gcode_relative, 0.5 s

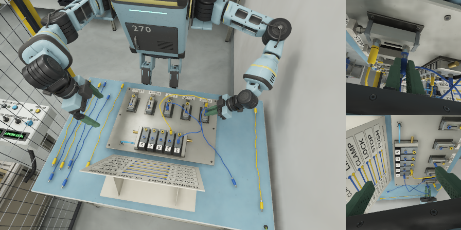R 622 -84 338, -9 36 -93, -97 -24 1, 110. L 408 336 84, 0 -72 -70, 100 -1 1, 11. Base. Camera 944 226 911, -51 -7 -86, -15 99 1

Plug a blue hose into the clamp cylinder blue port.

T2 G91 G1 X0.0 Y0.1 Z-12.7 A0.0 B0.0 C0.0 S0.4
